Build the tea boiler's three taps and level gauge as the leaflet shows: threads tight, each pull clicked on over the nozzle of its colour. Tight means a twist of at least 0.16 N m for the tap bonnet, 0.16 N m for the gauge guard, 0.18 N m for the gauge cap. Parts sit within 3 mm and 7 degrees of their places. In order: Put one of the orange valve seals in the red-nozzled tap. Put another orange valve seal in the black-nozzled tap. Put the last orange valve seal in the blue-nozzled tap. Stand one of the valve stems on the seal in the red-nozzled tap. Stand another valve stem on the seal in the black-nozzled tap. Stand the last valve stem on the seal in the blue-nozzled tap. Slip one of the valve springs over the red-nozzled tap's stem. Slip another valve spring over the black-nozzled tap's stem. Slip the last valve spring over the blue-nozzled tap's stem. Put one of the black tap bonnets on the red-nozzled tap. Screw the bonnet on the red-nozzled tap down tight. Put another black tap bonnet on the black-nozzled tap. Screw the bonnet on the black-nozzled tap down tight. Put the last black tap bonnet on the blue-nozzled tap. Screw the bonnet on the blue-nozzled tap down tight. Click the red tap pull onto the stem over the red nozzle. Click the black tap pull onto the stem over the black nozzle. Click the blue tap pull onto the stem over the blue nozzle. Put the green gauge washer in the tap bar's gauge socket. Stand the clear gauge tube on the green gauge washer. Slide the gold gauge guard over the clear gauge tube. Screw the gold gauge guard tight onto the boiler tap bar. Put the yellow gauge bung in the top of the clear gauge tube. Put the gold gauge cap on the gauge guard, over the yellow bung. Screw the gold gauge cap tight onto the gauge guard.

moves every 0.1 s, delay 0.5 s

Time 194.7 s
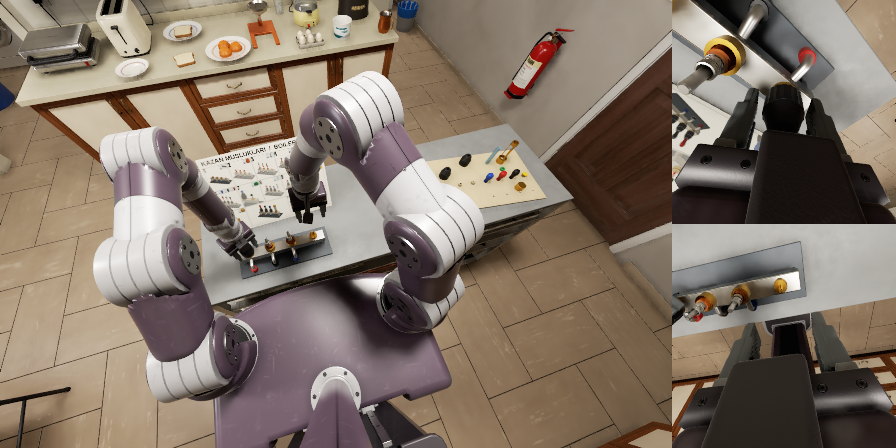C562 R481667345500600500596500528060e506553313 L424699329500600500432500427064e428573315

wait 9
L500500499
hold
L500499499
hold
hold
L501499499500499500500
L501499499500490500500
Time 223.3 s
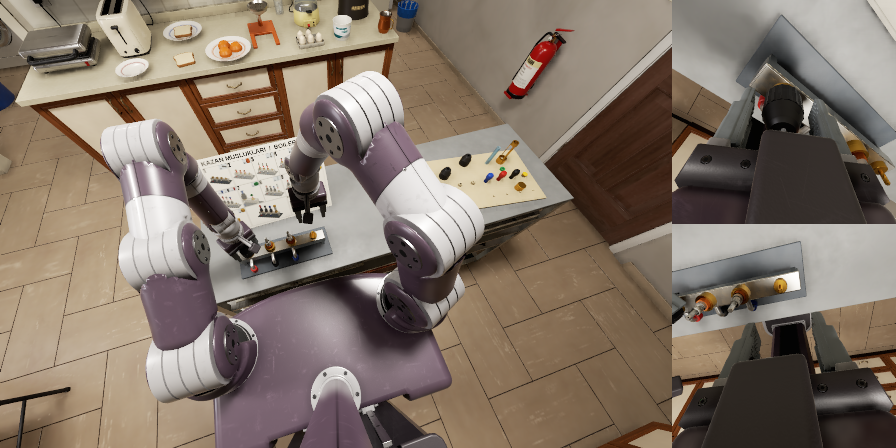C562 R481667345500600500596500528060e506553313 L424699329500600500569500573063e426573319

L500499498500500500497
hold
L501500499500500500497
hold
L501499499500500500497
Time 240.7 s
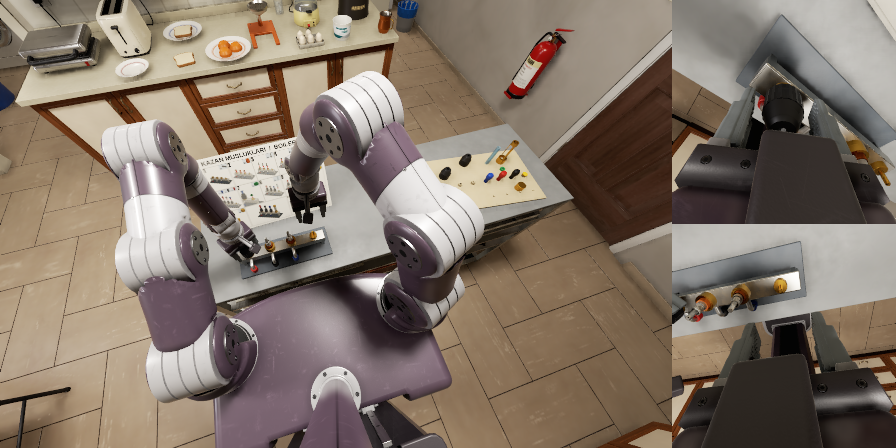C562 R481667345500600500596500528060e506553313 L424699329500600500567500574063e427573319

L501500499500474500500
L501500499500475500500
L500499499500475500500
L500499499500474500500
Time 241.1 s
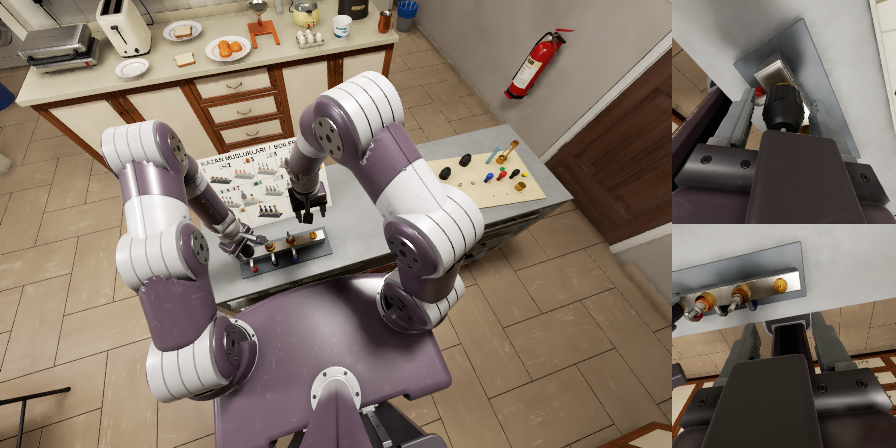C562 R481667345500600500596500528060e506553313 L424699328500600500536500593063e426573319

L501499499500474500500
L501499499500475500500
L501499499500475500500
L500499499500474500500
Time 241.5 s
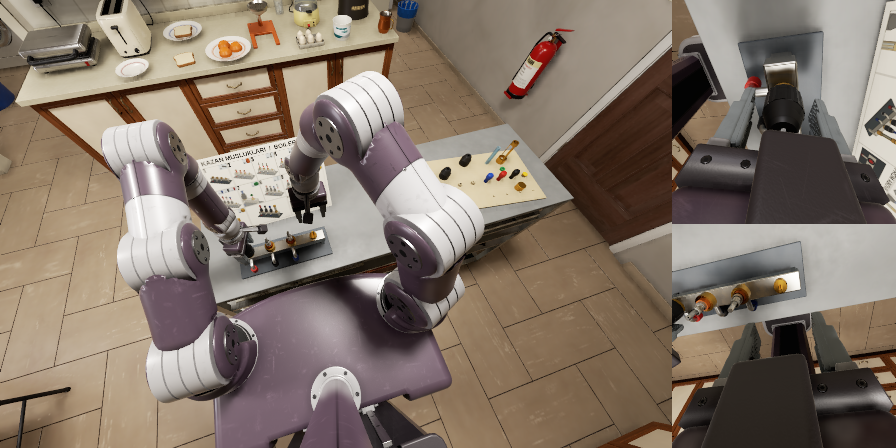C562 R481667345500600500596500528060e506553313 L424700329500600500497500600063e426573319

L500500499500474501500
L501500499500474500500
L502499499500475500500
L501499499500475500500
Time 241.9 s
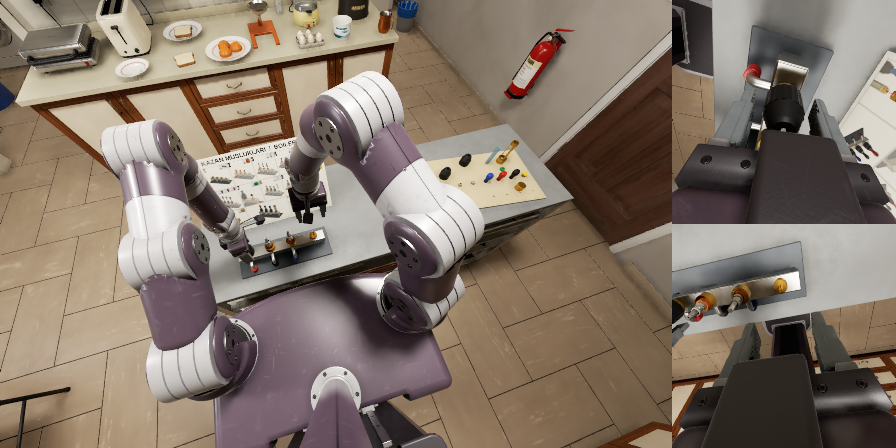C562 R481667345500600500596500528060e506553313 L424699328500600500458500591063e426573319

L501500498500474500500
L500499498500474500500
L500499499500479500500
L501500499500489500500
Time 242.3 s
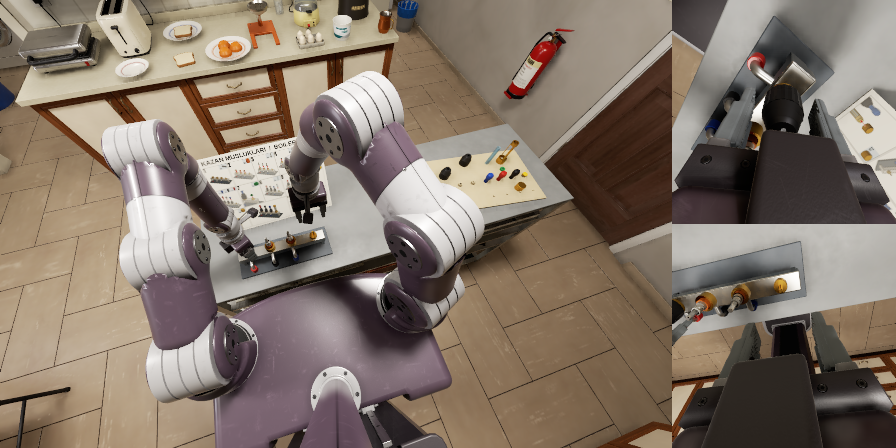C562 R481667345500600500596500528060e506553313 L424700329500600500426500567063e426573320

hold
L501499499
hold
hold
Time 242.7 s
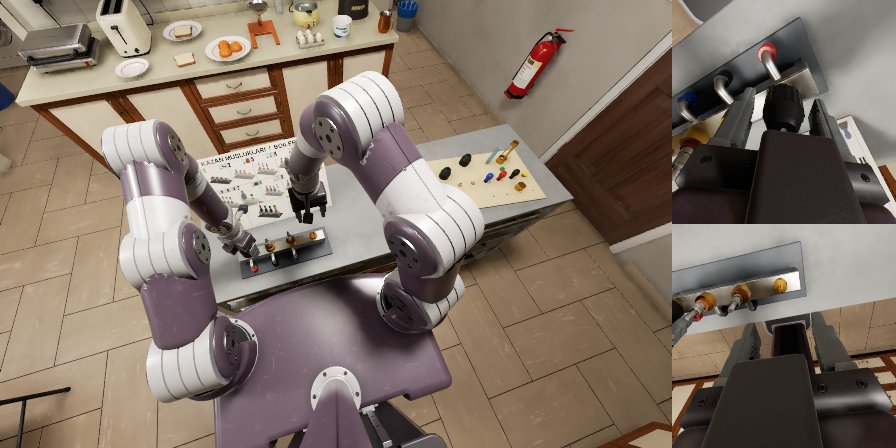C562 R481667345500600500596500528060e506553313 L424699329500600500406500533063e426573319

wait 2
L501499498500500500497
hold
L501499499500500500497
L501500499500500500497
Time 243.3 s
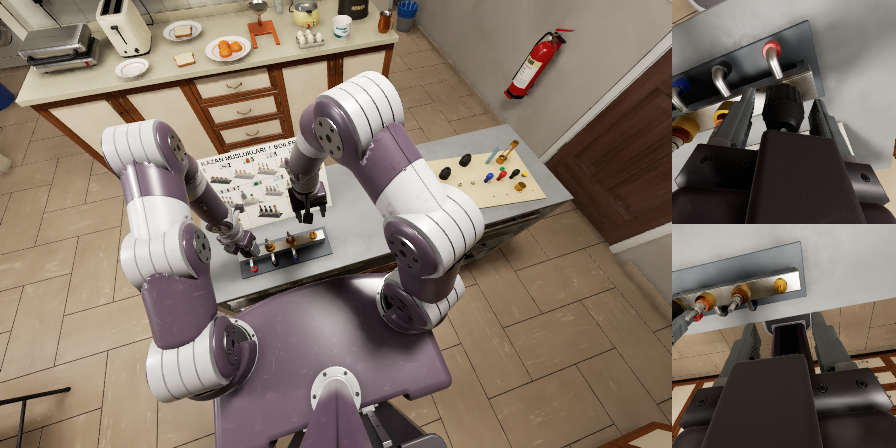C562 R481667345500600500596500528060e506553313 L424699329500600500403500524063e426573320

L501500499500500500497
L500499499500500500497
L500499499500500500497
L501500498500500500497
L501500498500500500497
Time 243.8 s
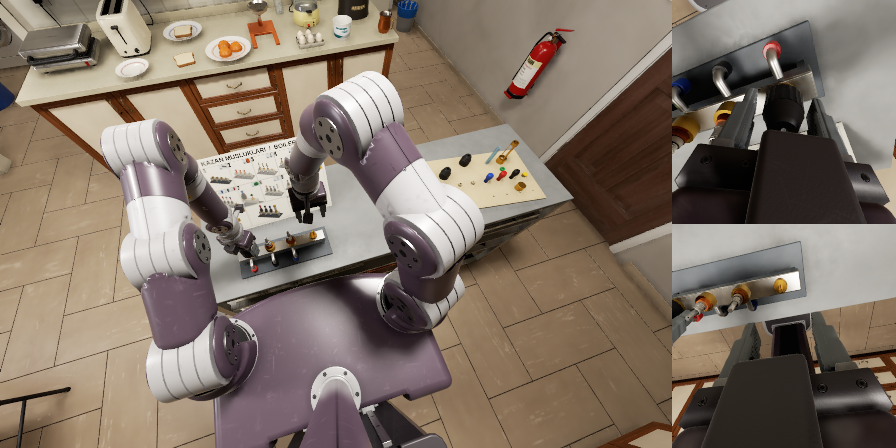C562 R481667345500600500596500528060e506553313 L424699329500600500403500524059e426573320

L501499499500500500497
L501499499500500500497
L501500498500500500497
L501500498500500500497
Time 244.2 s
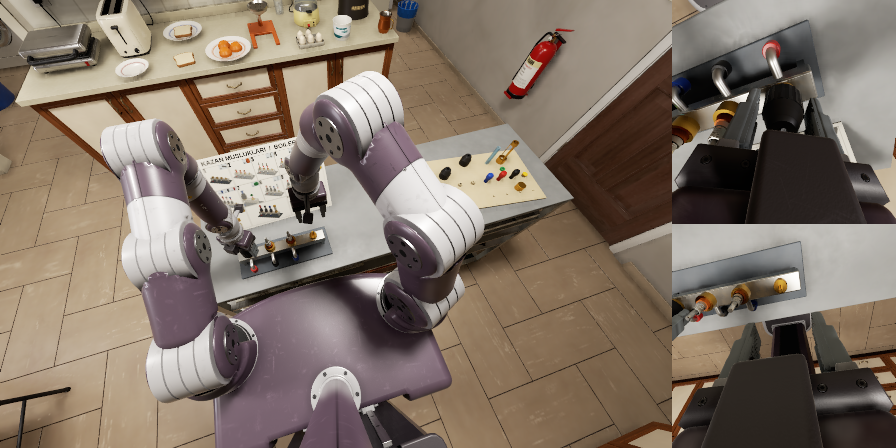C562 R481667345500600500596500528060e506553313 L424699329500600500403500524053e426573320

L501499499500500500497
L501499499500500501497
L501499499500500500497
L501499499500500500500
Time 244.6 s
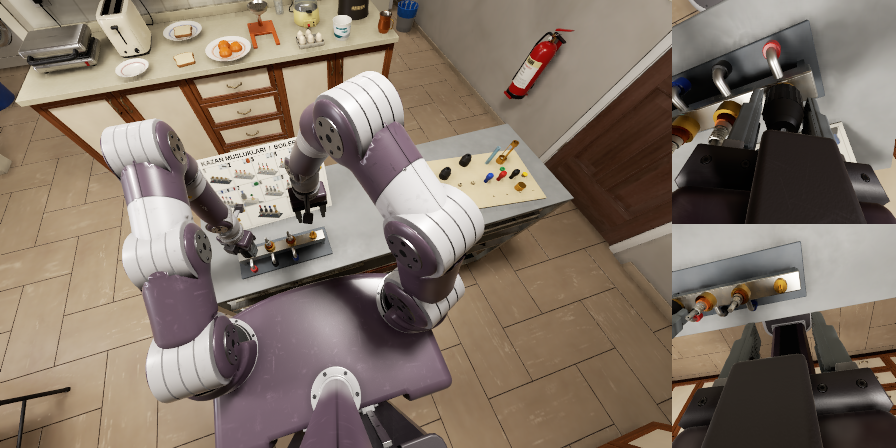C562 R481667345500600500596500528060e506553313 L424699329501600500403500524047e426573320

L501499499500500500497
hold
L501499499500500500497
hold
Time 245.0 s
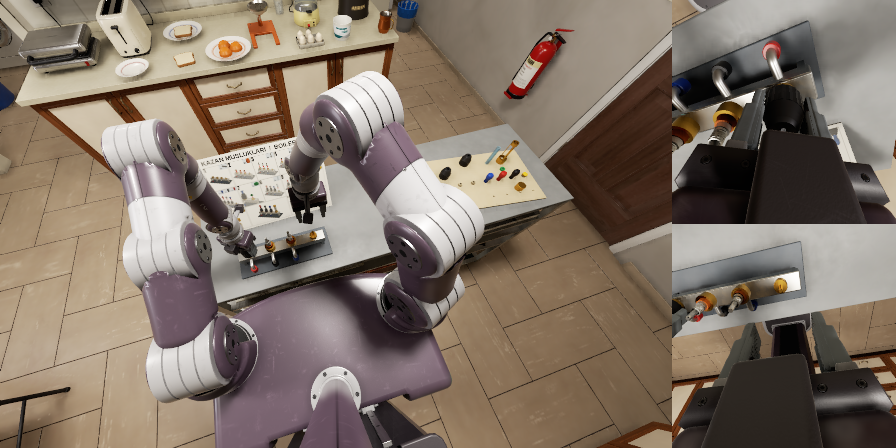C562 R481667345500600500596500528060e506553313 L424700329500600500403500524042e427573320

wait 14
L501499499500505500500
L501499499500519500500
L501499499500530500500
L501499499500533500500
L501499499500534500500
L501499499500534500500
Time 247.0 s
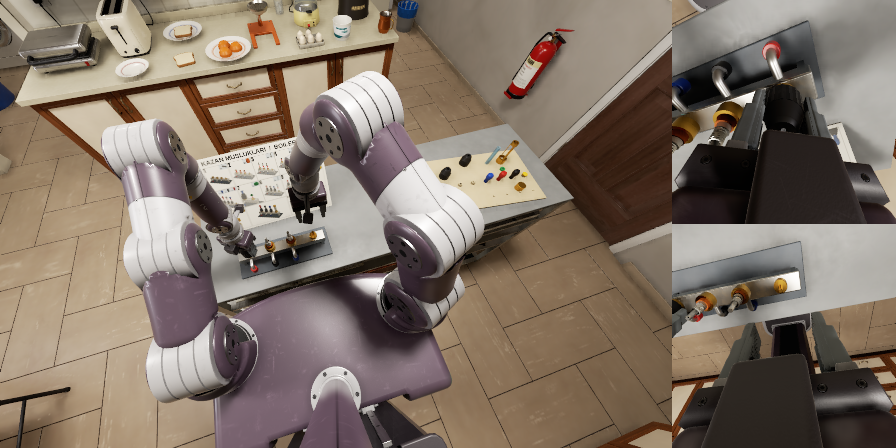C562 R481667345500600500596500528060e506553313 L424700329500600500403500525042e426573320

L501499499500534500500
L501499499500534500500
L501499499500534500500
L501499499501533500500
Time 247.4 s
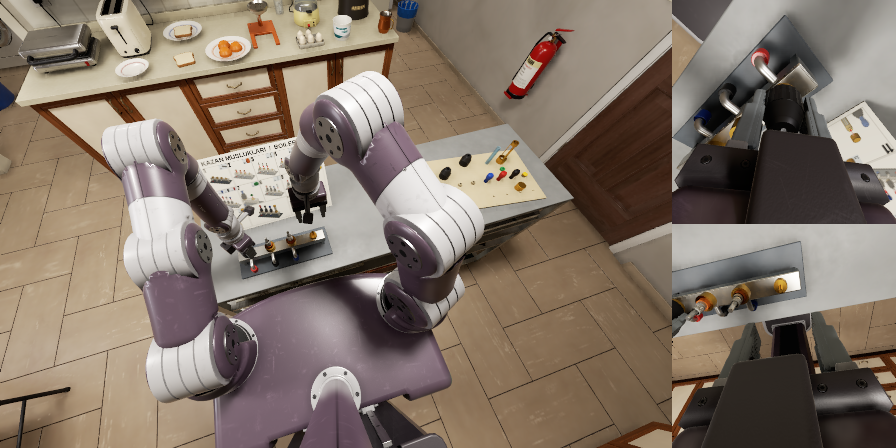C562 R481667345500600500596500528060e506553313 L424700328500600500423500563042e426573320

L501499499501533500500
L501499499501534500500
L501499499501534500500
L501499499501534500500
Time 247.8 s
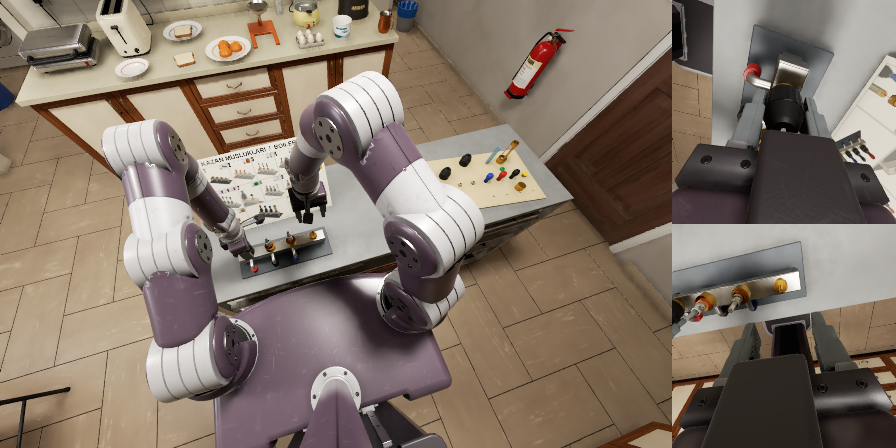C562 R481667344500600500596500528060e506553313 L424700328500600500465500594042e427573320

L500499500501534500500
L500499500500528500500
L500499500500514500500
hold
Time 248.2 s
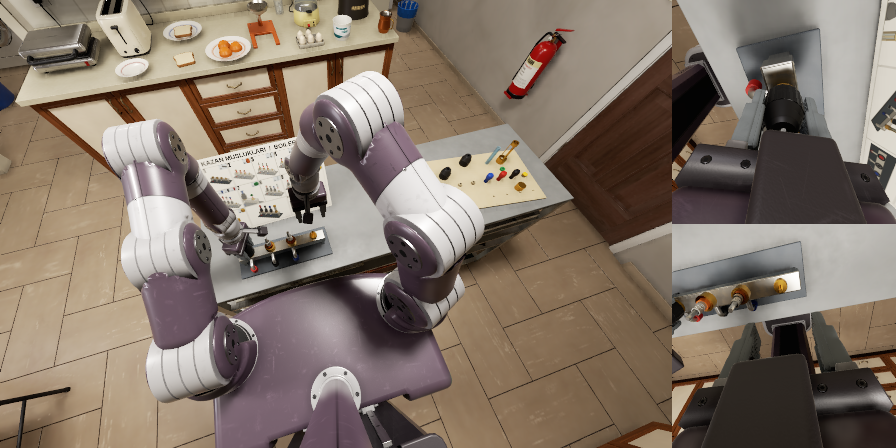C562 R481667344500600500596500528060e506553313 L424700328500600500517500599042e427573320

L500499500500500500500
hold
hold
L501499499500500500521
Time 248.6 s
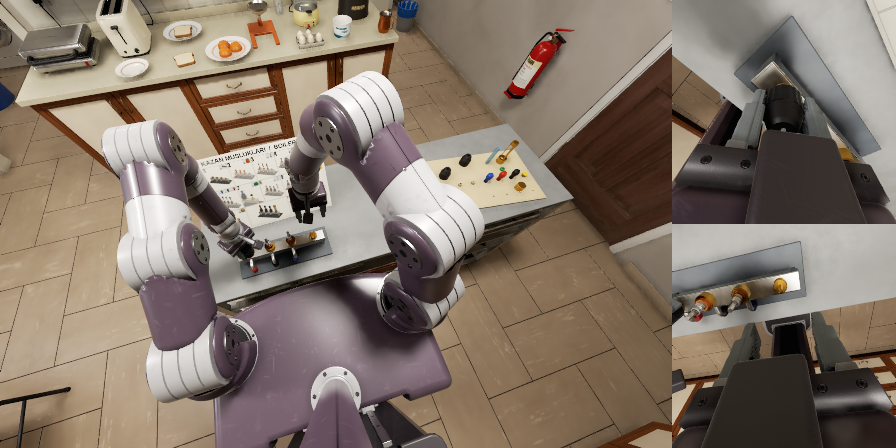C562 R481667344500600500596500528060e506553313 L424700328500600500558500582042e426573319

hold
hold
hold
hold
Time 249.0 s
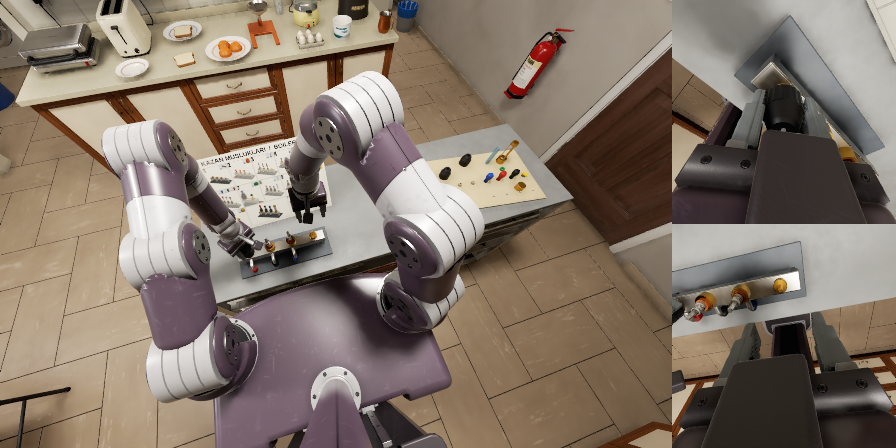C562 R481667345500600500596500528060e506553313 L424700329500600500559500581042e426573320

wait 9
L500500498500496500500
L500500498500488500500
L501500499500480500500
L501499499500477500500
L501499499500477500500
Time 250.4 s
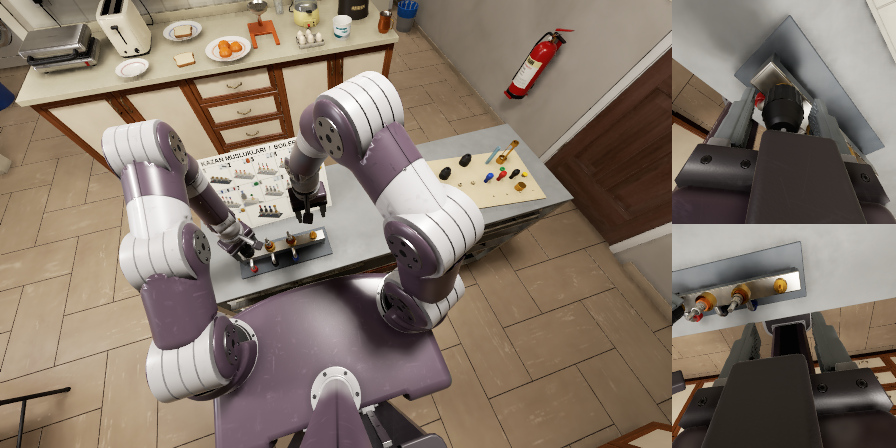C562 R481667345500600500596500528060e506553313 L424700329500600500559500581063e426573320

L501499499500478500500
L501499499500478500500
L501499499500477500500
L501500498500477500500
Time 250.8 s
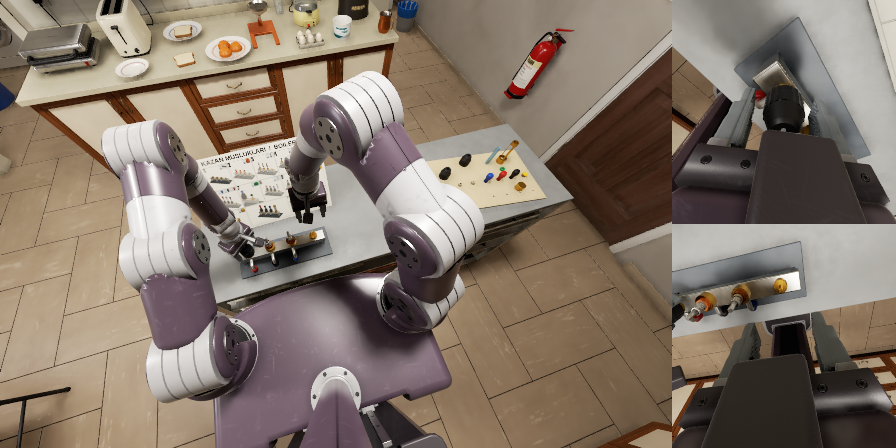C562 R481667345500600500596500528060e506553313 L424700328500600500544500590063e426573320

L501500499500478500500
L500499499500478500500
L500499499500478500500
L501499499500481500500
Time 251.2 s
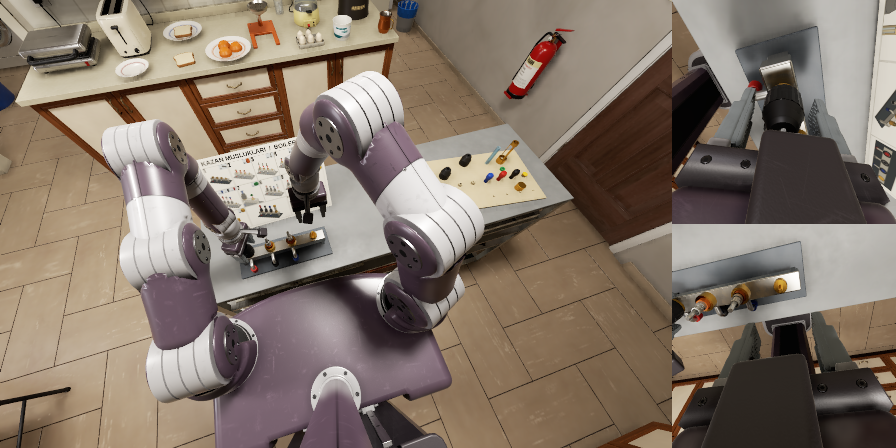C562 R481667345500600500596500528060e506553313 L424700329500600500510500599063e426573320

L501499499500490501500
hold
hold
hold
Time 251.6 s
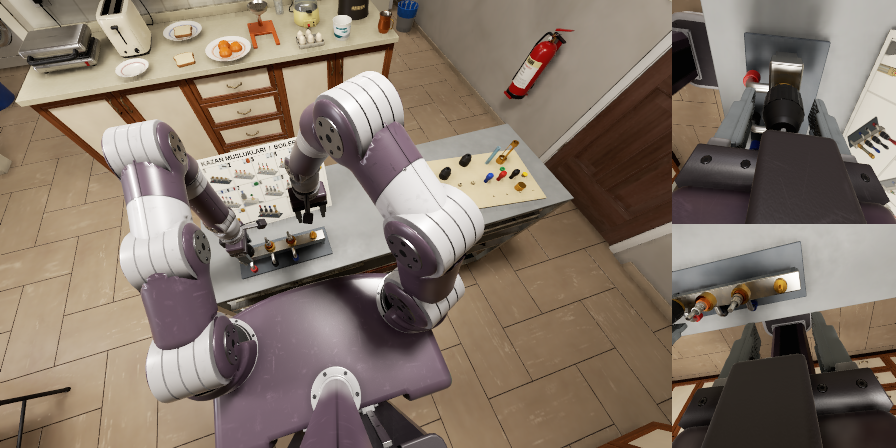C562 R481667345500600500596500528060e506553313 L424700328501600500475500597063e426573320

hold
hold
hold
L501500499500500500497
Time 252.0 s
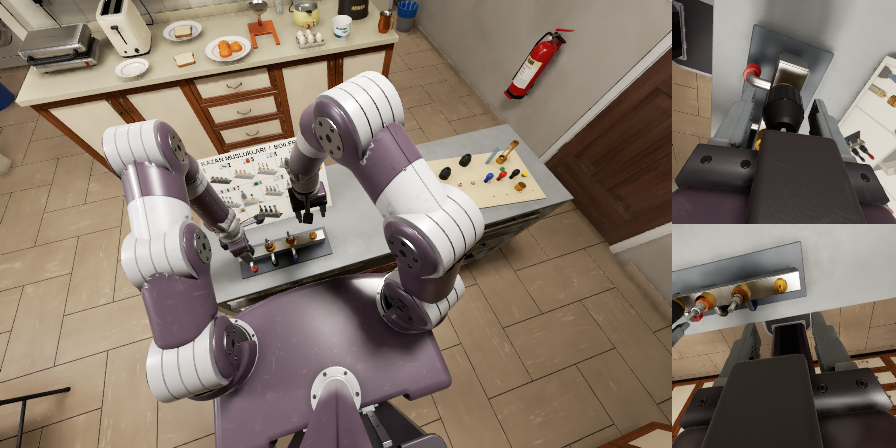C562 R481667345500600500596500528060e506553313 L424700329500600500459500591063e427573320

hold
L501499498500500500497
hold
L501499499500500500497
hold
L501500499500500500497
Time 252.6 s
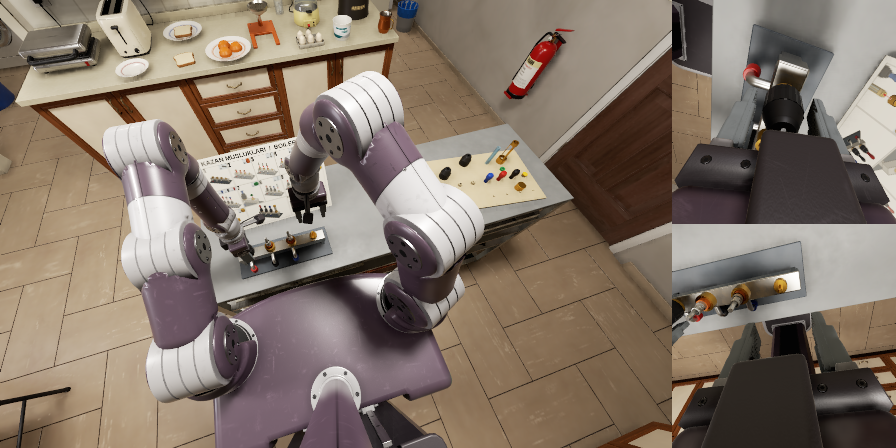C562 R481667345500600500596500528060e506553313 L424700329500600500459500591060e427573320

hold
L500499499500500500497
hold
L501500498500500500497
